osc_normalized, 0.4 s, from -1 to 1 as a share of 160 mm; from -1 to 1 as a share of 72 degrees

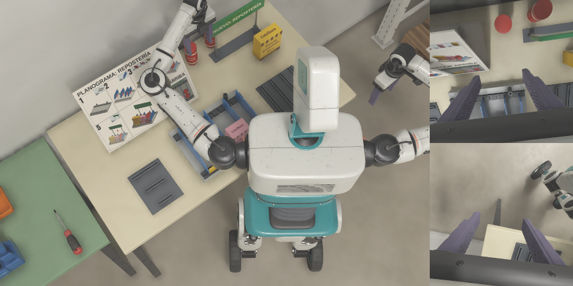R 350 -329 192, 0 -1 -100, -63 77 0, 80. L 531 325 255, -1 0 -100, 58 -81 -1, 80. Base. Camera -540 228 1852, 39 2 -92, 0 -100 -3

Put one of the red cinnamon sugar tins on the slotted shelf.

[0.000, 0.000, 0.000, 0.000, 0.000, 0.000, -0.25, 0.433, 0.208, -0.043, -0.001, -0.002, -0.004, -0.24, 0.000, 0.000, 0.000]
